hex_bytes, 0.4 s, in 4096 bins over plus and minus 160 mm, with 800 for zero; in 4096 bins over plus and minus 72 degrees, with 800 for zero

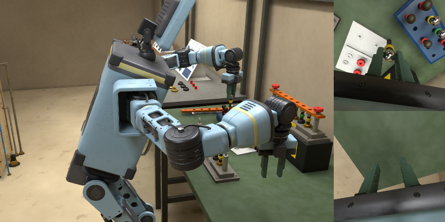R 322 551 909, 0 100 1, 100 0 7, 38. L 326 543 1647, 0 100 1, 75 -1 66, 23. Base. Camera 731, 0 36 93, 100 0 0

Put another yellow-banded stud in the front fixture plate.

800800800800800800A7262B3C28938027F98DBFFF800800800
